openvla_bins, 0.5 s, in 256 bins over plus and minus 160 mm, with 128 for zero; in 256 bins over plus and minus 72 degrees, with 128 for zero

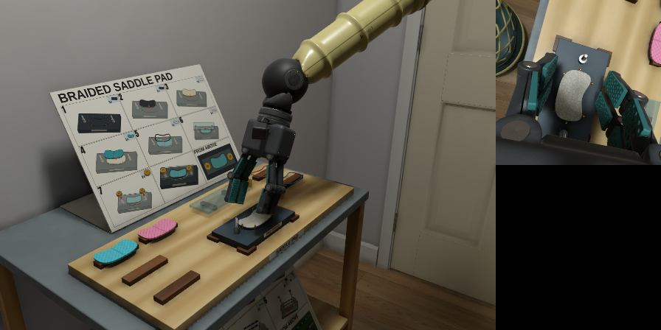R 6 66 838, -27 96 1, -79 -23 56, 60. Camera 460, 0 -93 -37

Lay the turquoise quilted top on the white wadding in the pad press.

54 125 94 128 128 128 138
